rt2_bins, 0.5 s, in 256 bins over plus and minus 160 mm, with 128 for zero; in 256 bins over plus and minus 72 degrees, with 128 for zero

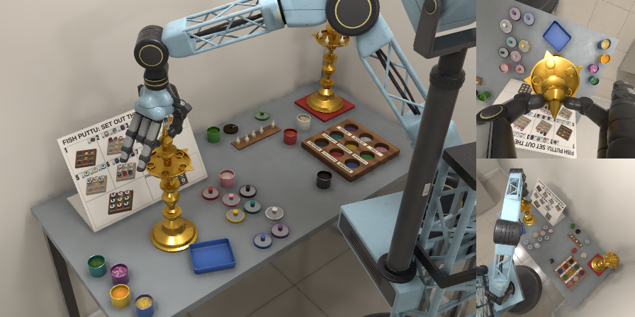R 433 637 348, -2 -1 -100, -56 83 1, 28, tips 0 -29 158, 30 110 169, 0 23 158, -30 111 168. Base. Camera -792 842 1284, 74 -25 -63, -32 -95 0

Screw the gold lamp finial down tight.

0 131 128 128 127 128 74 255 128 128 128 128 127 129 128 129 129 128 122 131 128 128 128
